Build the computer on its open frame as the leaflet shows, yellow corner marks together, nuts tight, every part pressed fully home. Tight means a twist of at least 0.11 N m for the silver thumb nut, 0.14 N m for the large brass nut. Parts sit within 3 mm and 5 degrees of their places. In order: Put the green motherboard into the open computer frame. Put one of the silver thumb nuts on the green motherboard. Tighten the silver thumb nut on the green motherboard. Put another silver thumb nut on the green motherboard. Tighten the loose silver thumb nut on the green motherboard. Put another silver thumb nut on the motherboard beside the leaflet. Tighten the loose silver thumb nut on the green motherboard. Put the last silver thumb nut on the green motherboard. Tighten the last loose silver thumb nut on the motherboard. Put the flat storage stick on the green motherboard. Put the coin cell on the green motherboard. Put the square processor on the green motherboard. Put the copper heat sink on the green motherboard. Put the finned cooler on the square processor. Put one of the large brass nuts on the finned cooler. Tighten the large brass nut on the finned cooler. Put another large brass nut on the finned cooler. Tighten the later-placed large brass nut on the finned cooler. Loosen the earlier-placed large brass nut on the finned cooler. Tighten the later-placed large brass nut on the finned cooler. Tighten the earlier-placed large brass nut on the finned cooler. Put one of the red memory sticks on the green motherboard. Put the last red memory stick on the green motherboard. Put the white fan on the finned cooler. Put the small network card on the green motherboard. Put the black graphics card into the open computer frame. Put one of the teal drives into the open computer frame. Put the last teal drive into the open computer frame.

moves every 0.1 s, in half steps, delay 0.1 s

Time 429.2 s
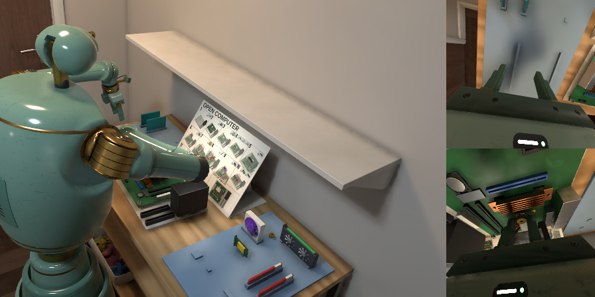C532 R459726557542587527443502582025e499677503 L412707625517598512560499420059e331664605

R497500508
R494500507
R494498502
R490498497
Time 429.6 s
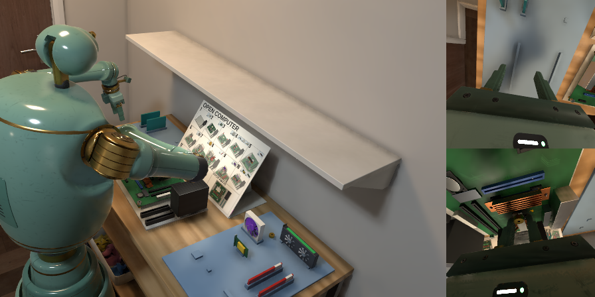C532 R459726559542587527443502582025e498677504 L413707625517598512560499420059e331664605

R488500496
R487500494
R489500494
R491498493
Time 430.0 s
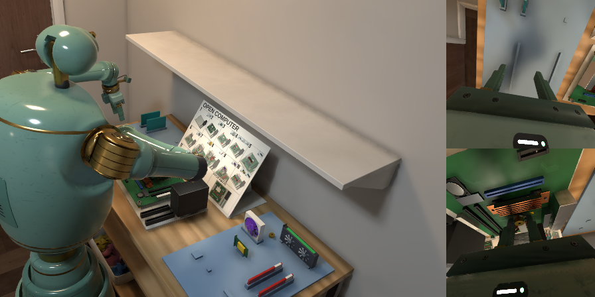C532 R457726558542587527443502582025e497677505 L413707625517598512560499420059e331664605

R494498491
R501498491
R505500491
R506500493
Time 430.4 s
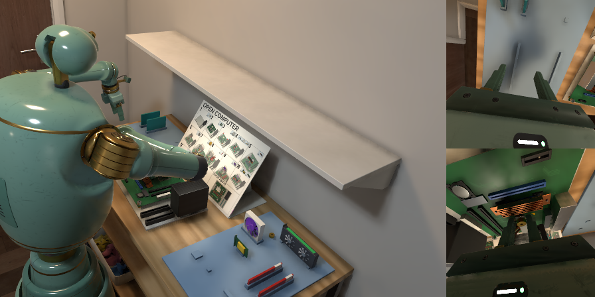C532 R457726556542587527443502582024e497677505 L412707625517598512560499420059e331664605

R506500498
R508500499
R512500502
R515500505
